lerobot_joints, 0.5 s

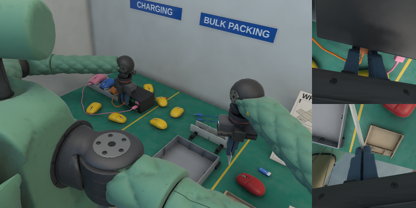R joints 89 104 -77 144 -80 97 -152, 381 -488 200, 0 0 -100, 21 -98 0, 1. L joints 76 34 -82 110 78 -96 57, 707 50 46, 2 4 -100, -30 -95 -4, 15. Torso joints 583. Base. Camera -251 -451 750, 79 27 -55, 35 -93 4
{"right_j1.pos": 89.3, "right_j2.pos": 104.4, "right_j3.pos": -76.9, "right_j4.pos": 143.7, "right_j5.pos": -80.0, "right_j6.pos": 96.9, "right_j7.pos": -152.2, "right_grip.pos": 1, "left_j1.pos": 76.4, "left_j2.pos": 34.1, "left_j3.pos": -81.7, "left_j4.pos": 109.6, "left_j5.pos": 77.6, "left_j6.pos": -95.7, "left_j7.pos": 56.5, "left_grip.pos": 14, "t1.pos": 583.4, "forward.pos": 0.0, "left.pos": 0.0, "turn_left.pos": 0.0}

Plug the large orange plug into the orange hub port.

{"right_j1.pos": 89.3, "right_j2.pos": 104.4, "right_j3.pos": -76.9, "right_j4.pos": 143.7, "right_j5.pos": -80.0, "right_j6.pos": 96.8, "right_j7.pos": -152.2, "right_grip.pos": 0, "left_j1.pos": 76.4, "left_j2.pos": 34.1, "left_j3.pos": -81.7, "left_j4.pos": 109.8, "left_j5.pos": 77.7, "left_j6.pos": -95.8, "left_j7.pos": 56.7, "left_grip.pos": 27, "t1.pos": 583.3, "forward.pos": 0.1, "left.pos": -0.1, "turn_left.pos": 0.0}
